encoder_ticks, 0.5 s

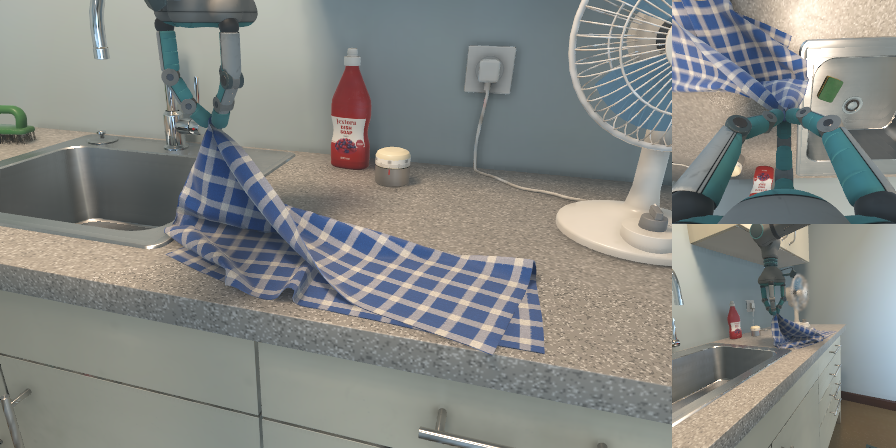R joints -10 18 11 71 0 79 -48, 625 38 1072, 0 0 -100, 53 85 0, 2, tips 0 -11 180, 11 6 180, -8 5 180. Camera 11 -316 1202, 88 26 -39, 29 -96 1
1933,2258,2172,2860,2047,2950,1504,2,0,-11,180,11,6,180,-8,5,180

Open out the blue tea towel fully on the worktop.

1934,2288,2168,2831,2047,2952,1458,0,0,4,171,-7,-4,168,11,-7,168
